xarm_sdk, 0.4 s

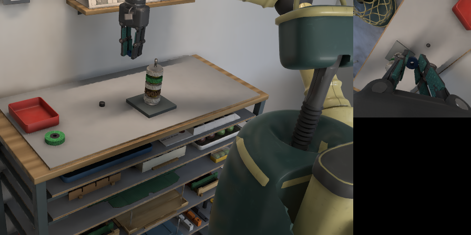R 666 158 232, 0 0 -100, 80 61 0, 24. Camera -475 658 756, 73 -45 -52, -46 -88 12
arm.set_servo_cartesian([665.6, 157.6, 231.7, -179.8, 0.0, 127.3])
arm.set_gripper_position(186)

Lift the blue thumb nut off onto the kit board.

arm.set_servo_cartesian([664.3, 177.7, 227.6, -180.2, -0.3, 110.8])
arm.set_gripper_position(1)
